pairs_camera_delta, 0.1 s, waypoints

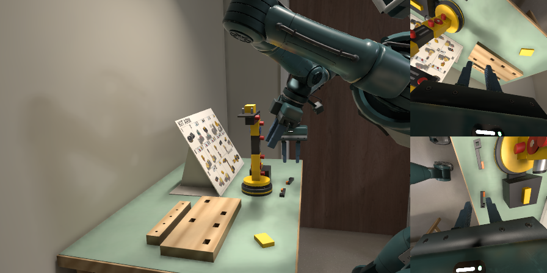R 310 82 1132, 6 98 19, -95 -1 32, 33. L 187 12 890, -37 85 37, -3 39 -92, 30. Base. Camera 1164, -5 -98 -18

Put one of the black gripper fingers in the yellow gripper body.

R: position x=-16 y=+32 z=-32 rotation rx=-0.2 ry=-0.3 rz=+0.4 grip=+1 | L: position x=-7 y=+30 z=-24 rotation rx=-3.1 ry=-2.9 rz=-8.5 | base forward=+0 left=+0 turn_left=+0.0
